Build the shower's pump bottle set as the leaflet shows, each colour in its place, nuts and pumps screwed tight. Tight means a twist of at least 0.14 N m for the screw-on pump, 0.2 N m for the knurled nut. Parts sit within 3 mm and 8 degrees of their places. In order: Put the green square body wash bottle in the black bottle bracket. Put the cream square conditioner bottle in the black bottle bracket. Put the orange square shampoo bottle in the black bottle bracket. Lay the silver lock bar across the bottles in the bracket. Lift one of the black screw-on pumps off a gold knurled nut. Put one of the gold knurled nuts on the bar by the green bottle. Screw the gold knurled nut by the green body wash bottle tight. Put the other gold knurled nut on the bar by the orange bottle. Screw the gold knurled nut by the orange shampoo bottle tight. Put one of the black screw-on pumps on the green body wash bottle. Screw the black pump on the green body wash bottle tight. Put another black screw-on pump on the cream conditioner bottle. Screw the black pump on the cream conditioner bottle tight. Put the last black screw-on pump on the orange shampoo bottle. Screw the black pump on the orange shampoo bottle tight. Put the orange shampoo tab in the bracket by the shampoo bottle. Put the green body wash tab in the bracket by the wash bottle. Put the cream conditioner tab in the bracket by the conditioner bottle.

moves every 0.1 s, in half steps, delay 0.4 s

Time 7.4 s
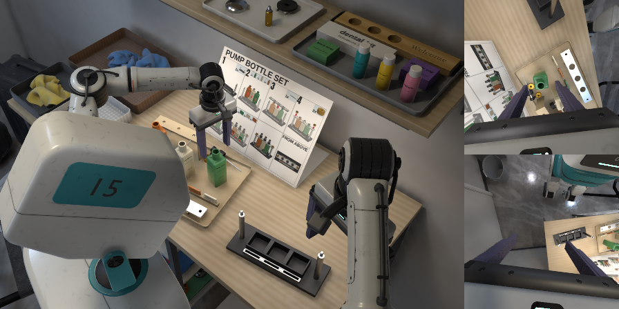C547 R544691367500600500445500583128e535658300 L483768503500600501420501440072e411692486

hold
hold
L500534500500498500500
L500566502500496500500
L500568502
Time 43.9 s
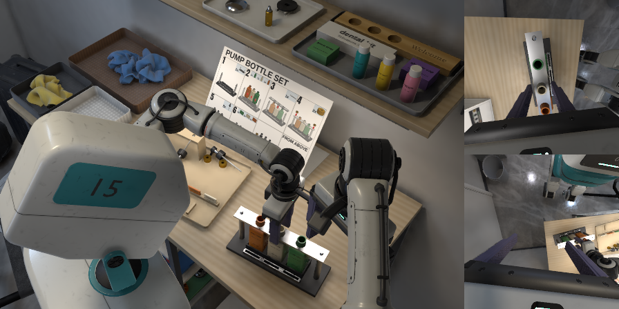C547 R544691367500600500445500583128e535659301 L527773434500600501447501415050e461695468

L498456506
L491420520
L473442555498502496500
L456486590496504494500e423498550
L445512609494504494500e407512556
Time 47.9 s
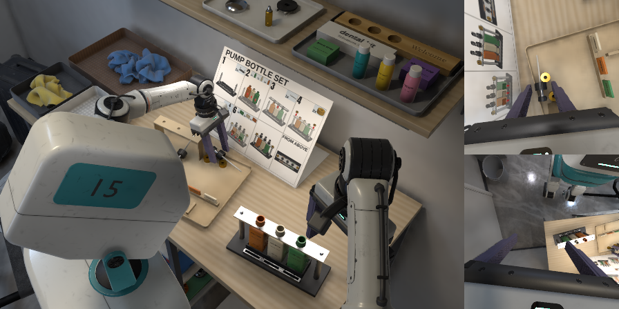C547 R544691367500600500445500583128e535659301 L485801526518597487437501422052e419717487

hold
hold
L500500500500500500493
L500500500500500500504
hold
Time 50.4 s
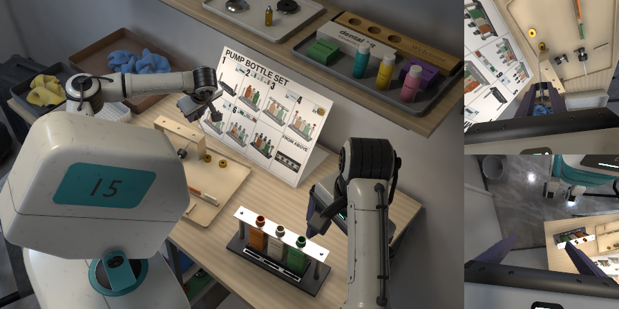C547 R544691367500600500445500583128e535659301 L463761536476580555418513445031e406698487

L476484509521502525500e512496501
L486498505511502515500e510502500
L492510504506500506500e506504500
L496516502
L498520500
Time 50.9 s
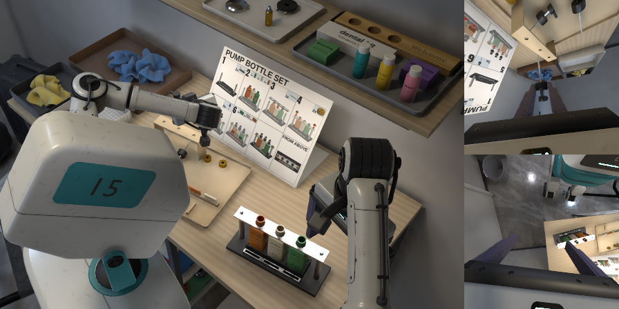C547 R544691367500600500445500583128e535658300 L452753541459547578412503453031e409698487

L498514500
L498506500
hold
hold
hold
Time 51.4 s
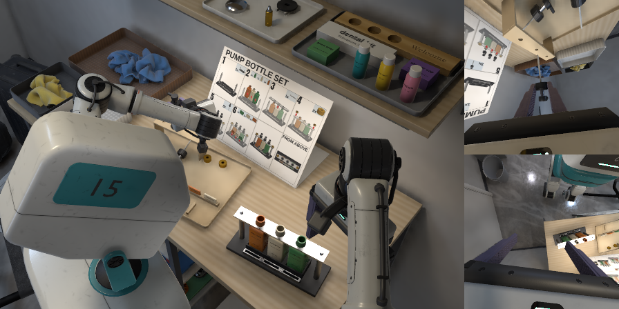C547 R544691367500600500445500583128e535659301 L450757541457542580412501453031e411699487

hold
hold
L502508500502500500500
L504514498
L502522498
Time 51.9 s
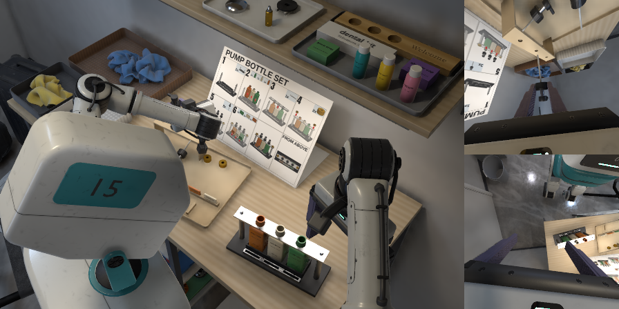C547 R544691367500600500445500583128e535659301 L450757541458542580412501453031e411699487

L500532498
L500552500
L500568500
L500568500
L500560500
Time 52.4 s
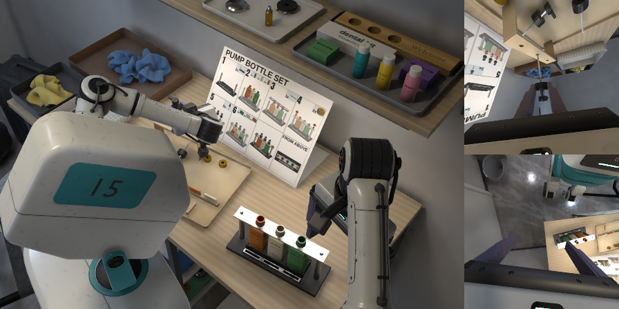C547 R544691367500600500445500583128e535659301 L451762541457541580412501453031e413701487

L500544498
L500530498
L500516498
hold
hold
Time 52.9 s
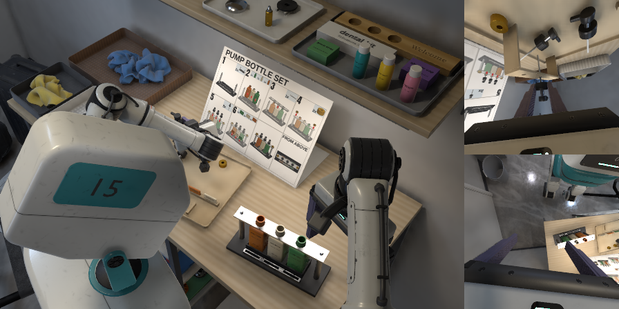C547 R544691367500600500445500583128e535659300 L451778541457541581412501453031e418708488

hold
L500502500500500500515
hold
hold
hold
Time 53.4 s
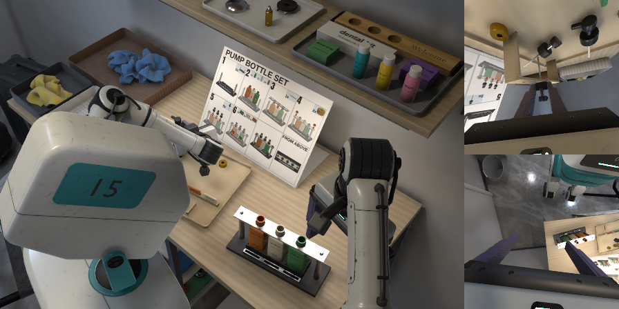C547 R544691367500600500445500583128e535658301 L451780541457541581412501453031e419709487

hold
hold
L500458502
L502418502498498496500
L514420493497492480500
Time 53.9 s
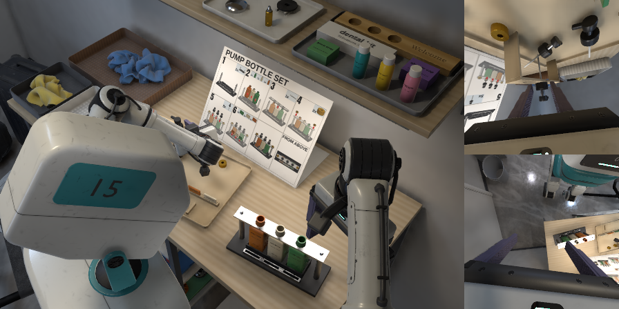C547 R544691367500600500445500583128e535659300 L451780541457541581412501453046e419709487

L531446479496482462500
L539480476495470444500
L541508476491460432500
L541528476487452429500e498500500
L547538474485446431503
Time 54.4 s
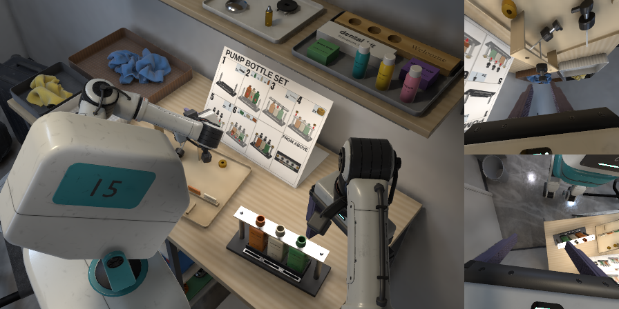C547 R544691367500600500445500583128e535659301 L453766540459547578415510449046e414703488

L553542473483442435500
L555544471481438439500
L557542471479436445495
L558540469474434451500
L556540469472432459500
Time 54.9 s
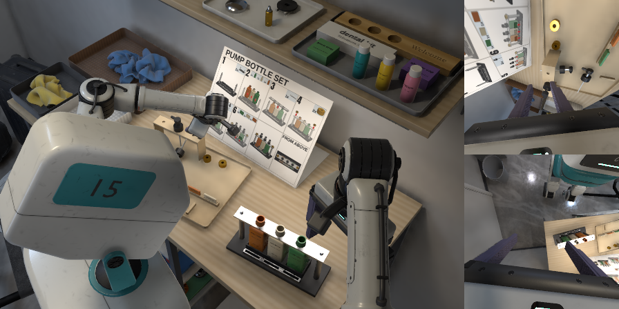C547 R544691367500600500445500583128e535659301 L467772531471581551472544415049e413704488

L547536472472436465505
L537530478475446473500
L525522483481456481500
L515514489486472489500
L508512494492484494500
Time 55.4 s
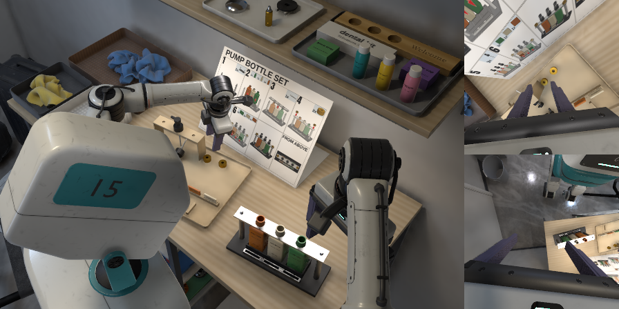C547 R544691367500600500445500583128e535659301 L483783523490598515546518413044e419709488

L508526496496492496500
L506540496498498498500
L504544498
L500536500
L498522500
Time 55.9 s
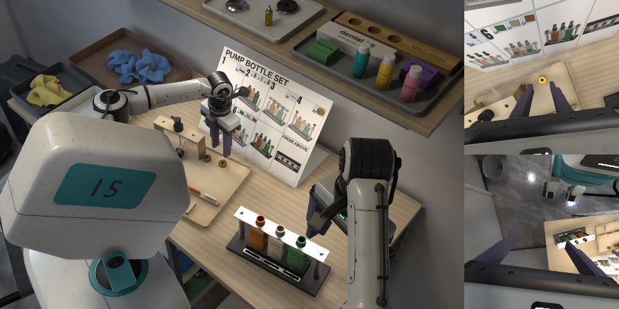C547 R544691367500600500445500583128e535659301 L488789520498600501568502427044e420713487

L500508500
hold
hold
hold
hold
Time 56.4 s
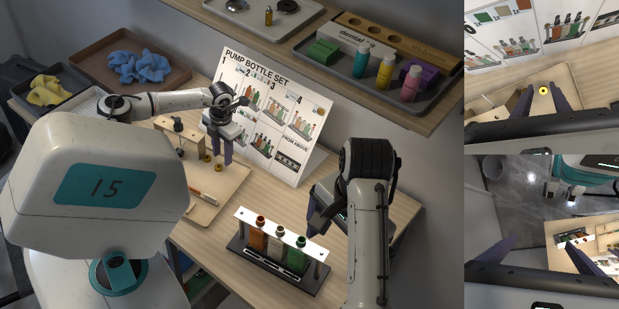C547 R544691367500600500445500583128e535659301 L488797520499600501568501427044e421716487

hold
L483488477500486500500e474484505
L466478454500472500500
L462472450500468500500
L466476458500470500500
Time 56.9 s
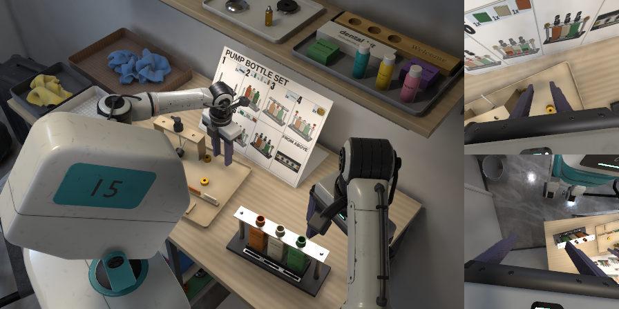C547 R544691367500600500445500583128e535659301 L488797520499600501568501427044e421716487

L477490473498480500500
L489508483498490500500
L496522492
L500528498500498502500
L502520498
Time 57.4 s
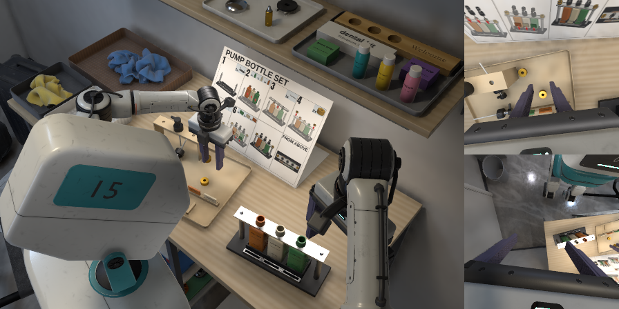C547 R544691367500600500445500583128e534659301 L480791510499600501583502445044e409712488

L500508498
hold
hold
hold
hold
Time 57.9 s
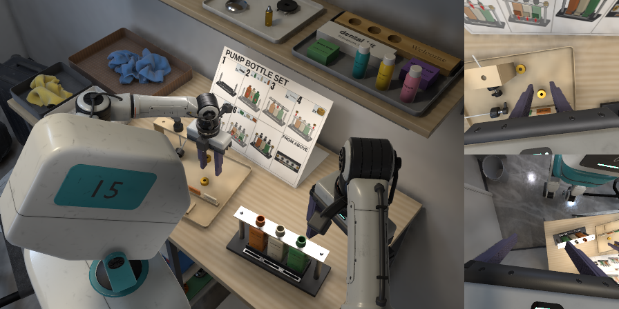C547 R544691367500600500445500583128e534659301 L479796508498600501585502448044e408713488

hold
L487484485
L475470471498500498500
L475476471
L481492479
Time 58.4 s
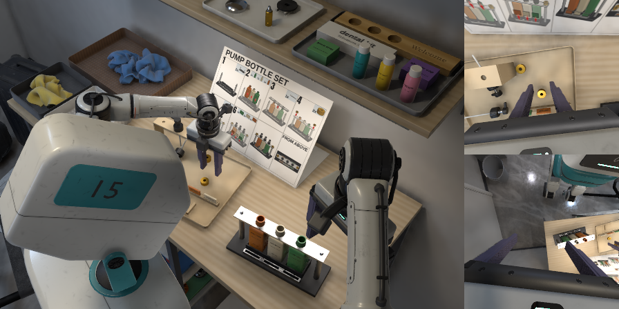C547 R544691367500600500445500583128e534659301 L479796508498600501585502448044e408713488

L491514488
L496528494
L500524498
L500514500
hold
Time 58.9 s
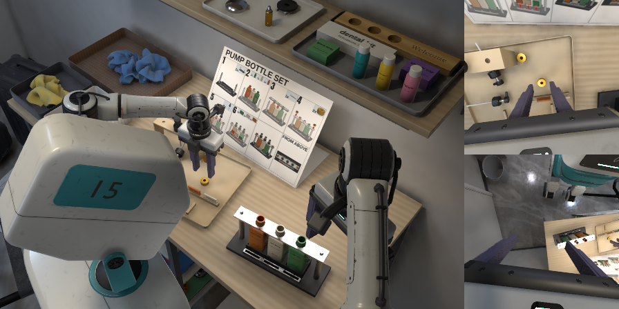C547 R544691367500600500445500583128e534659301 L474793502499600500585501448044e400713487

hold
hold
hold
hold
L502524502
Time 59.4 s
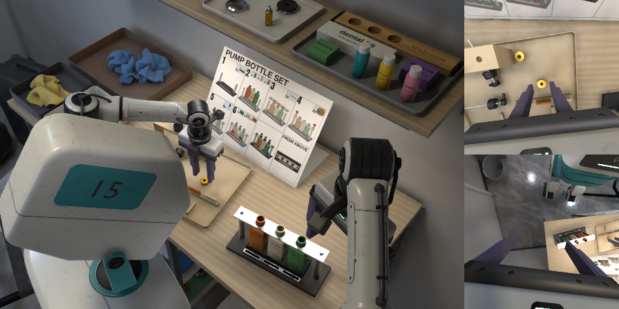C547 R544691367500600500445500583128e534659301 L474797502499600500585501448044e401714487

L502544504
L502536504
L502516502502502500500
L500506500
L500502500500500500500
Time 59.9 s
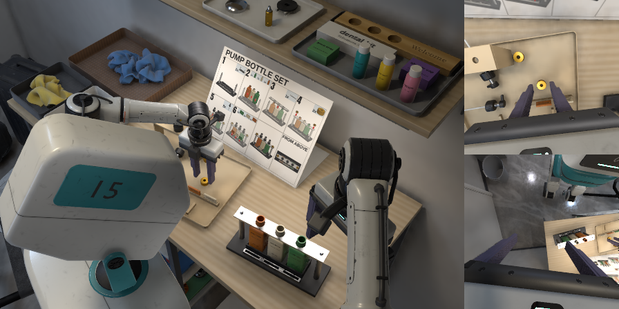C547 R544691367500600500445500583128e534659301 L474802502499600500585501448044e402715487

hold
L500500500500500500476
hold
hold
hold
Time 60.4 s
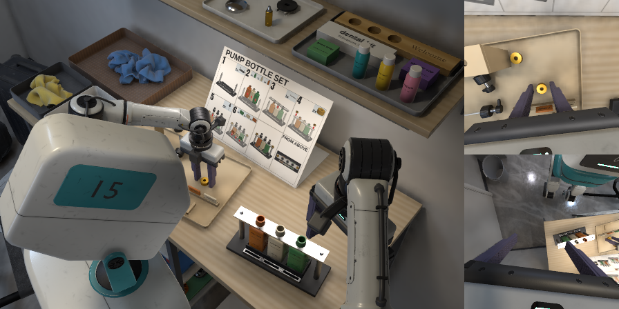C547 R544691367500600500445500583128e534659301 L474804502499600500585501447044e403716487

hold
hold
hold
L500500500500500500493
hold
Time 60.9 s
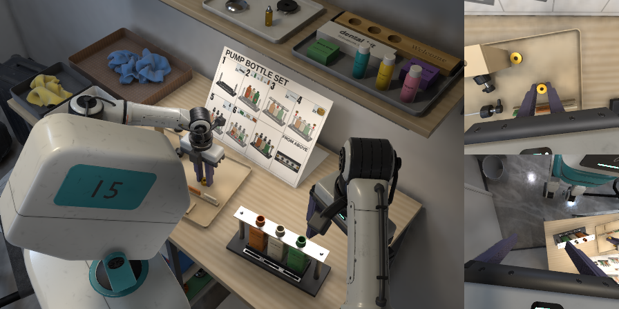C547 R544691367500600500445500583128e534659301 L474804502499600500585501447025e403716487

L500500500500500500504
hold
hold
hold
hold
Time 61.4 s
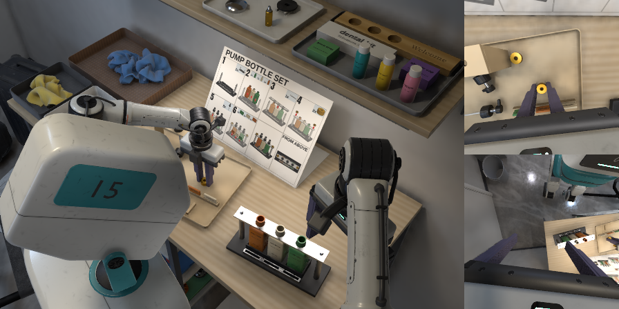C547 R544691367500600500445500583128e534659301 L474804502499600500585501447025e403716487

hold
L506454494500498500500
L517412483500494500500
L544412456500480500500e530470505
L571432429500464502500
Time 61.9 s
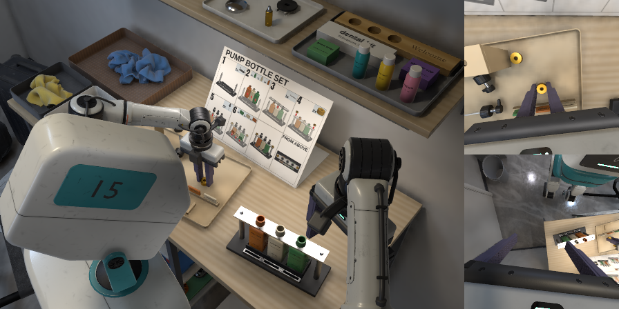C547 R544691367500600500445500583128e534659301 L474804502499600500585501447025e403716487

L584444416500460502500
L584448412498460500500
L584452412498460500500
L586454410500460500500
L586454410500460500500e593472478
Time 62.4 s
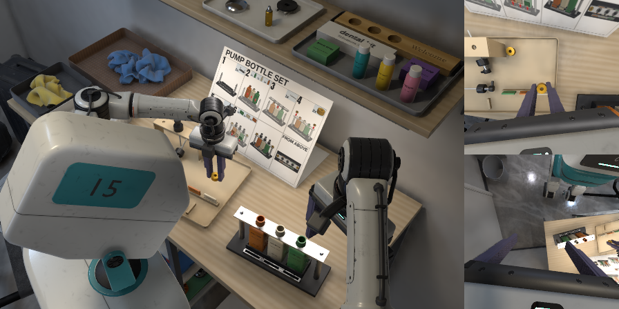C547 R544691367500600500445501583128e535658301 L486785491498600501594502465025e408710488

L586454412500460498500
L586454412500458498500
L586454412500458498500
L586450410498460500500
L587446408498460500500
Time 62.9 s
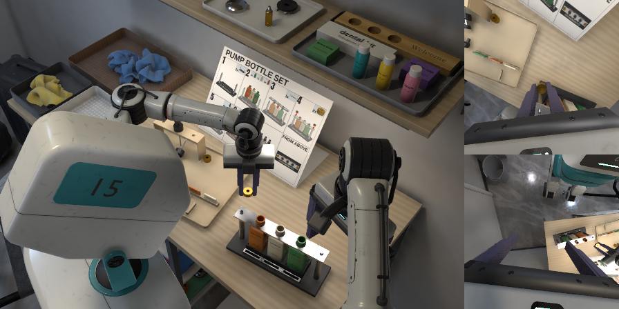C547 R544691367500600500445501583128e535658301 L512770463498600500600502506025e439703482

L586446410500460498500
L584450414502460498500
L580462422500462498500
L571480429500466498500
L553514446500476498500
